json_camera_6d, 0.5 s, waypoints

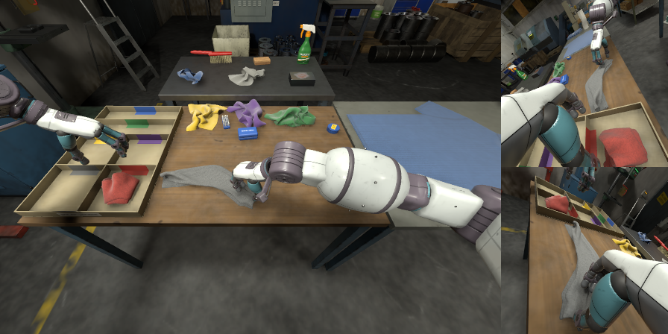R -11 87 665, 0 64 77, -76 -49 41, 47, tips 21 24 153, 30 92 154, 6 92 155. L -478 -37 613, 0 64 76, -94 26 -22, 92, tips 21 -2 153, 30 -114 155, 6 -114 154. Base. Head 0 50. Camera 1409, 0 -64 -77
{"right": {"position": [-0.011, 0.087, 0.665], "rotation": [-0.645, 0.585, -0.491, -0.764, -0.495, 0.414], "gripper": 0.047, "thumb": [0.021, 0.024, 0.153], "index": [0.030, 0.092, 0.154], "middle": [0.006, 0.092, 0.155]}, "left": {"position": [-0.478, -0.037, 0.613], "rotation": [0.343, 0.718, -0.606, -0.939, 0.263, -0.220], "gripper": 0.092, "thumb": [0.021, -0.002, 0.153], "index": [0.030, -0.114, 0.155], "middle": [0.006, -0.114, 0.154]}, "base": [0.000, 0.000, 0.000], "head": [0.001, 0.879]}

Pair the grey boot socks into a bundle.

{"right": {"position": [-0.012, 0.099, 0.679], "rotation": [-0.646, 0.586, -0.490, -0.764, -0.497, 0.412], "gripper": 0.048, "thumb": [0.021, 0.024, 0.153], "index": [0.030, 0.091, 0.154], "middle": [0.006, 0.092, 0.155]}, "left": {"position": [-0.478, -0.038, 0.613], "rotation": [0.343, 0.718, -0.606, -0.939, 0.263, -0.220], "gripper": 0.092, "thumb": [0.021, -0.001, 0.153], "index": [0.030, -0.114, 0.155], "middle": [0.006, -0.114, 0.154]}, "base": [0.000, 0.000, 0.000], "head": [-0.001, 0.878]}
